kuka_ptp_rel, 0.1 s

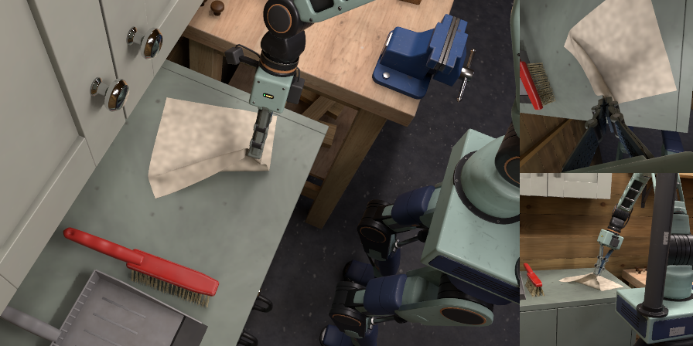R joints 9 25 9 114 23 46 -24, 459 89 88, -4 35 -94, 13 -93 -35, 2. Torso joints 405. Camera 348 583 981, 8 -44 -89, -92 -38 10

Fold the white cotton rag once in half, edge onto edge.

PTP_REL {A1 0.94, A2 0.51, A3 0.09, A4 -0.46, A5 0.08, A6 0.80, A7 -1.28}
GRIP(4.3)
